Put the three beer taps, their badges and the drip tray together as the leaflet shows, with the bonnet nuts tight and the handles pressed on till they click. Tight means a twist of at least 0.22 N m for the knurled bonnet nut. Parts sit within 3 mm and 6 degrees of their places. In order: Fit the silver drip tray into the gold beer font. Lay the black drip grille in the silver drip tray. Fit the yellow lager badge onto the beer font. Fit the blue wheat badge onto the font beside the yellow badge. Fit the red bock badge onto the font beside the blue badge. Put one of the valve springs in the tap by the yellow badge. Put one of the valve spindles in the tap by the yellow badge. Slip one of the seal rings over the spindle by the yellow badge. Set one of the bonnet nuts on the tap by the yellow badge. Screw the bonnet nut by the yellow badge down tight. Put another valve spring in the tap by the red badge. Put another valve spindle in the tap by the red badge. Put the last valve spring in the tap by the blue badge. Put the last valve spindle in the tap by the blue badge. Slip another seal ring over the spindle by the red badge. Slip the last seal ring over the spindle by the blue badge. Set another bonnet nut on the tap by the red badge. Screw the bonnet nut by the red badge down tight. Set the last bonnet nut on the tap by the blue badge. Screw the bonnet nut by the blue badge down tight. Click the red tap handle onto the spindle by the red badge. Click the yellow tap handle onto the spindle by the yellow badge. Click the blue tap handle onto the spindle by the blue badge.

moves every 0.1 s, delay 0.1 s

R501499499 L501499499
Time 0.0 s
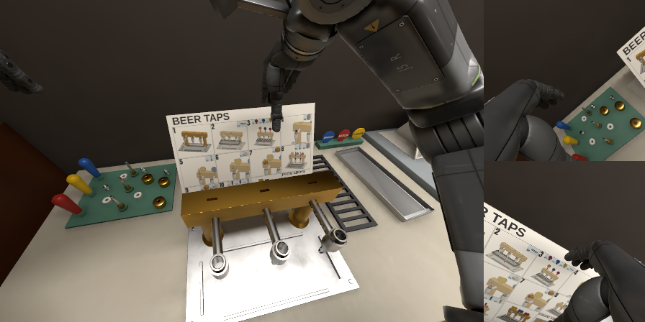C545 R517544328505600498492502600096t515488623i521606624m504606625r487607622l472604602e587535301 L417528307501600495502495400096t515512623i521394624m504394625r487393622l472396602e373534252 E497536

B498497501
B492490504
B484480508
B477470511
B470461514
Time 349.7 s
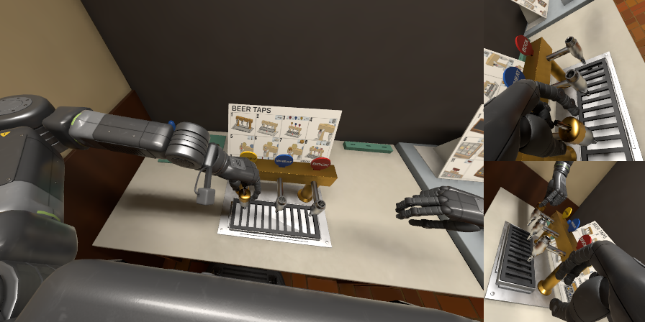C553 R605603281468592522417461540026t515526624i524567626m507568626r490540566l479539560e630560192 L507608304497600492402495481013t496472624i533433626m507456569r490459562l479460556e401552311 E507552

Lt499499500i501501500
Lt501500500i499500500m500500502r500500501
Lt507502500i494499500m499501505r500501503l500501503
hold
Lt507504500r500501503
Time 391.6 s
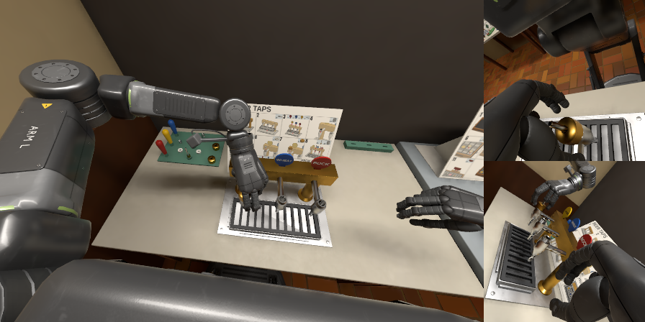C553 R604603281468592522417461540026t515526624i524567626m507568626r490540566l479539560e630560191 L507608298497600505463495593066t515494624i524413625m506413625r490460566l478460559e423542321 E507552

L498501501500482500500
L499500501500483499500
L499500501500485499500
L499499500500489500500
L499499500500492500500
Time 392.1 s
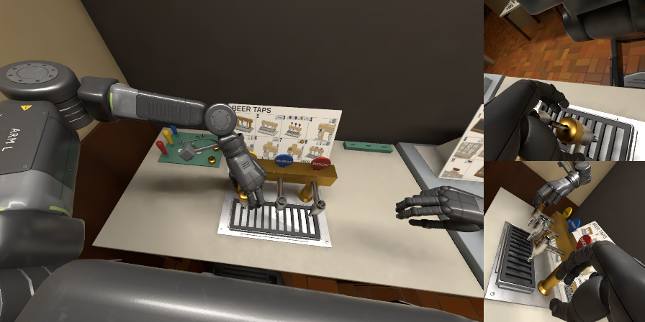C553 R604603281468592522417461540026t515526624i524567626m507568626r490540566l479539560e630559192 L507609300496600504438495578066t515494624i524413625m506413625r490460566l478460559e416541318 E507552

hold
L499500501
hold
hold
hold
L499500500500497500500t500495500i500505500m500505500
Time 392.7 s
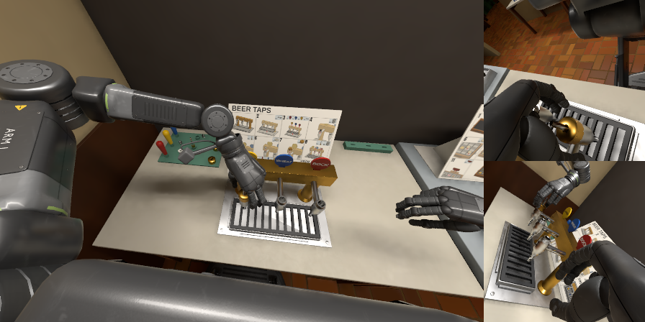C553 R604603281468592522417461540026t515526624i524567626m507568626r490540566l479539560e630559192 L507609300496600503434495575066t515494624i524413625m506413625r490460566l478460559e415540318 E507552

L499500500500493500500
L499500500500489500500t500495500i500505500m500505500e493492496
L499500500500486500500t500496500i500504500m500504500
L499500501500484500500t500498500i500501500m500501500
L499499501500483500500t500492500i500504500m500504500r500500499l501500499
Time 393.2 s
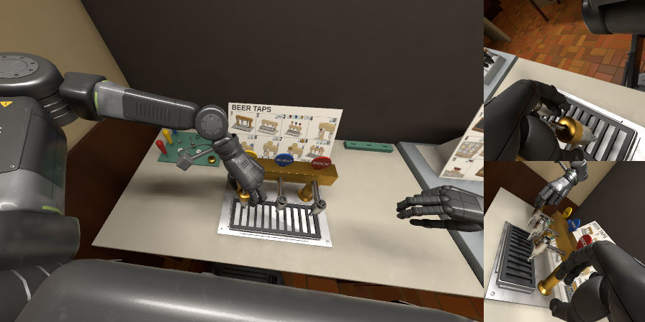C553 R604603281468592522417461540026t515526624i524567626m507568626r490540566l479539560e630559191 L507608300495600503423495564054t515488624i524419625m506419625r490460566l478460559e413537316 E507552

L499500501500483499500t500499500i500501500m500501500r500500501l500500501
L499500500500483499500t500494499i500504499m500504499r500500499l501500500e496486495
Re500497500 L499500500500485500500t500502500i500499500m500499500r500500501l500500501
L499499501500487500500i500499500m500499500
L499502501500490500500
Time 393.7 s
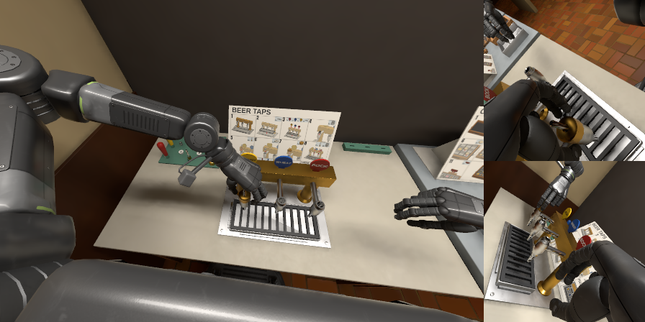C552 R605605281468592522417461540026t515526624i524567626m507568626r490540566l479539560e630559192 L508611302495600502409495540047t515483624i524422625m506421625r490460566l479461559e410534314 E507552

L499499501500493500500
L499499500500496500500
L499499500
hold
L499500501
